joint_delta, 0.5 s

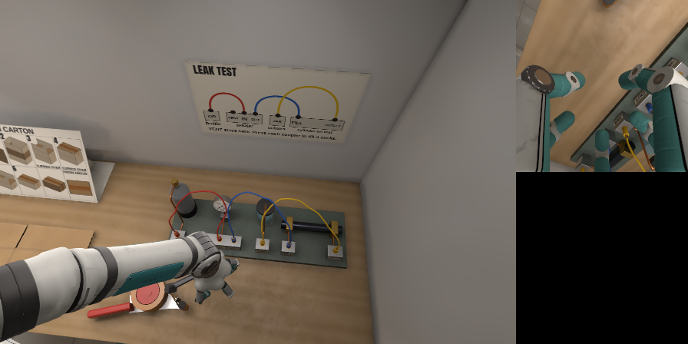R joints 28 26 119 1 34 -24, 466 -210 214, 2 0 -100, 100 -9 2, 69, tips 0 -43 147, 41 -13 147, 25 34 147, -25 34 147, -40 -13 147. Torso joints 788. Base. Camera 337 -389 1069, 49 19 -85, 37 -93 0

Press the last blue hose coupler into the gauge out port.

R519461529499512483509t500495500i506499500m503505500r497505500l494498500 B500500500
